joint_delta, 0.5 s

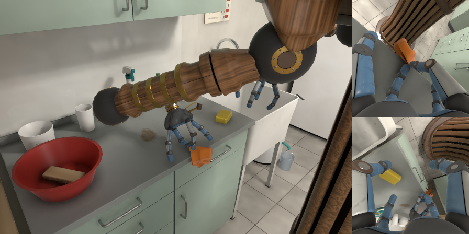R joints 80 89 -110 147 71 -67 -41, 412 -255 156, 10 21 -97, -35 92 16, 135, tips 0 -77 179, 78 0 179, 0 77 179, -77 0 179. L joints 38 67 -106 96 102 -97 62, 447 119 32, -67 0 -74, -74 0 67, 0, tips 0 10 176, 116 0 177, 8 -7 174, -116 0 177. Torso joints 459. Camera -154 727 664, 66 -57 -49, -65 -76 1

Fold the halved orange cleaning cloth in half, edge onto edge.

R500499499500499500500499t500500500i500500500m500500500r500500500 L454512523404511484443500t500483488i500500500m492522484r500500499
